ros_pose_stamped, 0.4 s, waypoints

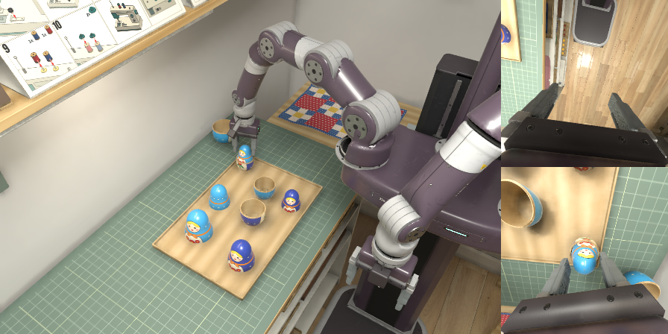R -59 -618 90, 0 0 -100, 30 -96 0, 55. L 348 -29 299, 0 0 -100, 0 100 0, 94. Base. Camera 862 0 1071, -60 -39 -69, -55 84 0
right_pose: {position: {x: -0.0586, y: -0.6179, z: 0.0900}, orientation: {x: -0.989, y: -0.149, z: 0.001, w: 0.001}}
right_gripper: {position: 0.0552}
left_pose: {position: {x: 0.3480, y: -0.0293, z: 0.2987}, orientation: {x: 0.000, y: -1.000, z: -0.001, w: 0.000}}
left_gripper: {position: 0.0940}
base: {forward: 0.0000, left: 0.0000, turn_left: 0.000}

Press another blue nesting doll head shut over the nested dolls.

right_pose: {position: {x: -0.0484, y: -0.5824, z: 0.1228}, orientation: {x: -0.997, y: -0.083, z: 0.001, w: 0.001}}
right_gripper: {position: 0.0612}
left_pose: {position: {x: 0.3485, y: -0.0293, z: 0.2985}, orientation: {x: 0.000, y: -1.000, z: -0.001, w: 0.000}}
base: {forward: -0.0001, left: 0.0003, turn_left: 0.000}
